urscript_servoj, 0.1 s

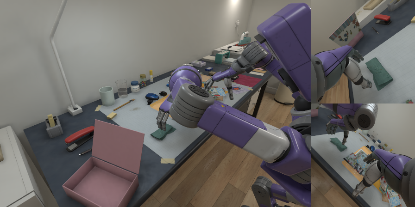R joints 148 35 -71 126 -97 97 -104, 460 -30 162, -1 0 -100, 97 26 -1, 96, tips 15 -12 123, 21 106 124, 4 106 125, -13 107 122. L joints 156 30 -109 93 90 -113 143, 572 198 78, 0 0 -100, -4 -100 0, 78, tips 15 0 124, 21 -93 126, 4 -93 125, -13 -94 122. Torso joints 175. Camera 176 649 526, 62 -60 -51, -71 -71 -4
servoj([2.5870, 0.6088, -1.2369, 2.2017, -1.6981, 1.6857, -1.8222]) # right
rq_move(0) # right
set_thumb([0.015, -0.012, 0.123]) # right
set_index([0.021, 0.106, 0.124]) # right
set_middle([0.004, 0.106, 0.125]) # right
set_ring([-0.013, 0.107, 0.122]) # right
servoj([2.7285, 0.5251, -1.9101, 1.6277, 1.5704, -1.9762, 2.4887]) # left
rq_move(49) # left
set_thumb([0.015, 0.000, 0.124]) # left
set_index([0.021, -0.093, 0.126]) # left
set_middle([0.004, -0.093, 0.125]) # left
set_ring([-0.013, -0.094, 0.122]) # left
set_torso([0.175])

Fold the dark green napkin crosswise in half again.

servoj([2.7267, 0.5197, -1.9119, 1.6220, 1.5713, -1.9808, 2.4849]) # left
rq_move(48) # left
set_thumb([0.015, -0.001, 0.124]) # left
